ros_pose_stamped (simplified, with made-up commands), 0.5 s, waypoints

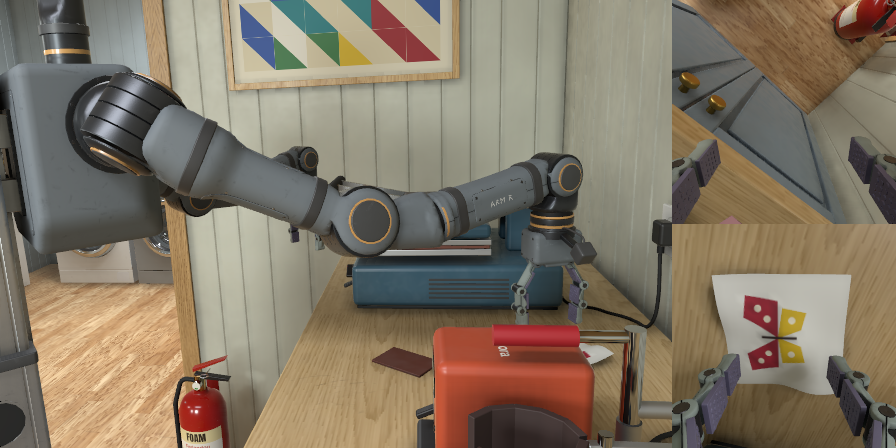R 627 -411 54, 1 0 -100, -88 48 -1, 77. L 640 307 42, 0 0 -100, 0 100 0, 106. Camera -133 -893 400, 57 79 -21, 80 -59 -5
right_pose: {position: {x: 0.6273, y: -0.4109, z: 0.0537}, orientation: {x: -0.512, y: 0.859, z: -0.002, w: 0.003}}
right_gripper: {position: 0.0771}
left_pose: {position: {x: 0.6401, y: 0.3073, z: 0.0416}, orientation: {x: 0.000, y: -1.000, z: -0.001, w: 0.001}}
left_gripper: {position: 0.1060}

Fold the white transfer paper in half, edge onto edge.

right_pose: {position: {x: 0.6231, y: -0.4252, z: 0.0311}, orientation: {x: -0.274, y: 0.962, z: -0.001, w: 0.002}}
right_gripper: {position: 0.0946}
left_pose: {position: {x: 0.6403, y: 0.3070, z: 0.0415}, orientation: {x: 0.000, y: -1.000, z: -0.001, w: 0.001}}
